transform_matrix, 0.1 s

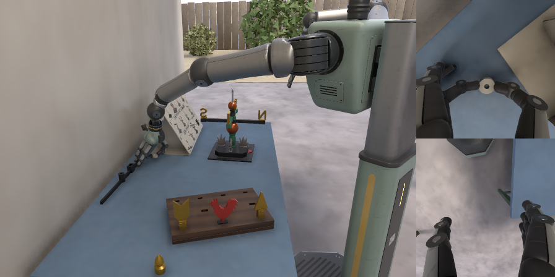R 460 -372 273, 0 0 -100, 76 65 0, 126, tips 0 -75 145, 23 74 147, 0 74 147, -23 74 147. L 726 390 13, 20 1 -98, -1 -100 -1, 22, tips 0 23 128, 23 -80 144, 0 -17 130, -23 -92 138. Base. Camera -440 1050 609, 71 -60 -36, -65 -76 -2
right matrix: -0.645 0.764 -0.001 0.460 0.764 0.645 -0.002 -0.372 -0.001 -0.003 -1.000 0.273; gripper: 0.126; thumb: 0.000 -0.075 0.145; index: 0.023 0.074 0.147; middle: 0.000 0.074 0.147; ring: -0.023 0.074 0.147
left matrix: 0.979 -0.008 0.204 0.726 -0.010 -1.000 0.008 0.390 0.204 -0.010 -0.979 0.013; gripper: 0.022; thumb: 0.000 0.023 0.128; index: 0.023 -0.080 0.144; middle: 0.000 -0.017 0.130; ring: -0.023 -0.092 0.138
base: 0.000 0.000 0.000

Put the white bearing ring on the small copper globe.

right matrix: -0.645 0.764 -0.001 0.459 0.764 0.645 -0.002 -0.372 -0.001 -0.002 -1.000 0.273
left matrix: 0.979 -0.008 0.205 0.726 -0.009 -1.000 0.003 0.390 0.205 -0.005 -0.979 0.021; gripper: 0.007; thumb: 0.000 0.020 0.128; middle: 0.000 -0.013 0.129; ring: -0.023 -0.088 0.140
